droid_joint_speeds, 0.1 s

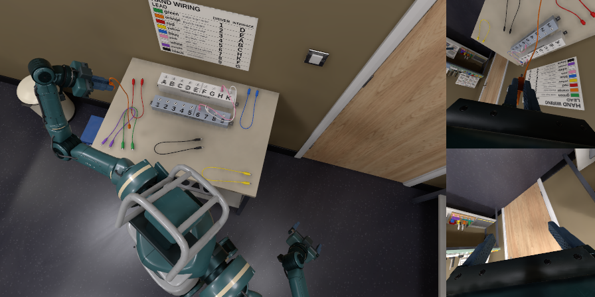R joints 80 89 -109 137 -158 50 -104, 410 -329 97, 71 0 -71, 0 100 0, 110. L joints 109 116 -43 96 122 -115 -23, 174 537 457, 66 -28 -70, 39 92 0, 12. Torso joints 385. Base. Camera 63 -134 1344, 26 24 -93, 74 -68 3

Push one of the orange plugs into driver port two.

[0.00, 0.00, 0.00, 0.00, -0.01, -0.01, 0.00, 0.00, 0.01, 0.01, 0.01, 0.00, 0.00, -0.01, 0.00, 1.00, 0.001, 0.000, 0.000, 0.00]
